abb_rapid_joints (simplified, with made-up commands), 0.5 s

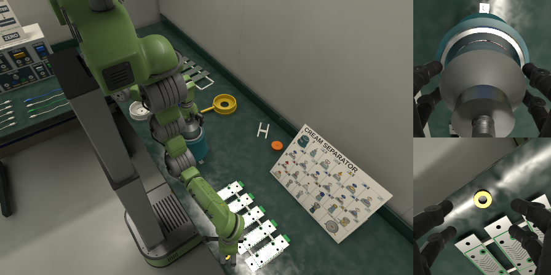R joints 90 -8 16 93 136 126 -11, 84 -540 865, 0 0 -100, 55 84 0, 68, tips 19 -42 147, 18 42 146, -18 42 146, -18 -42 147. L joints -48 -43 57 97 124 143 -7, 253 2 965, 0 0 -100, 100 1 0, 94, tips 18 55 147, 18 -55 147, -18 -55 146, -18 55 146. Torso joints 836. Base. Camera -136 -773 1919, 34 54 -77, 83 -55 -2
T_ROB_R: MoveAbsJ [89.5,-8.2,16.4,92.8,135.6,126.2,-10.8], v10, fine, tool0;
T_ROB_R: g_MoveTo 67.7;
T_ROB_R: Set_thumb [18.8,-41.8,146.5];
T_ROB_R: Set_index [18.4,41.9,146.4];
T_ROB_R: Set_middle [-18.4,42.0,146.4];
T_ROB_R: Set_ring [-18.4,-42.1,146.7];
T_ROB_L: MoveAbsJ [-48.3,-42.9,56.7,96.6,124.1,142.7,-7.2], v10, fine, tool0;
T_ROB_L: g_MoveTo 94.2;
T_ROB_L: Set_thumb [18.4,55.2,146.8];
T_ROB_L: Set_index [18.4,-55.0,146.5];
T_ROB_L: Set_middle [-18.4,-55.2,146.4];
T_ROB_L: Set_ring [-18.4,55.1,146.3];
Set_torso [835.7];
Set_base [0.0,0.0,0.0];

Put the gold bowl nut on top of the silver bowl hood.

T_ROB_R: MoveAbsJ [89.6,-8.7,16.8,91.5,137.4,123.5,-25.8], v20, fine, tool0;
T_ROB_R: g_MoveTo 43.4;
T_ROB_R: Set_thumb [18.7,-29.9,146.1];
T_ROB_R: Set_index [18.4,28.3,145.9];
T_ROB_R: Set_middle [-18.4,28.3,145.9];
T_ROB_R: Set_ring [-18.4,-28.3,146.2];
T_ROB_L: MoveAbsJ [-48.0,-50.5,73.2,92.7,114.2,154.8,-17.5], v150, fine, tool0;
T_ROB_L: g_MoveTo 94.9;
T_ROB_L: Set_thumb [18.4,55.5,146.7];
T_ROB_L: Set_index [18.4,-55.1,146.5];
T_ROB_L: Set_middle [-18.4,-55.6,146.3];
T_ROB_L: Set_ring [-18.4,55.6,146.2];
Set_base [-0.1,0.2,0.0];
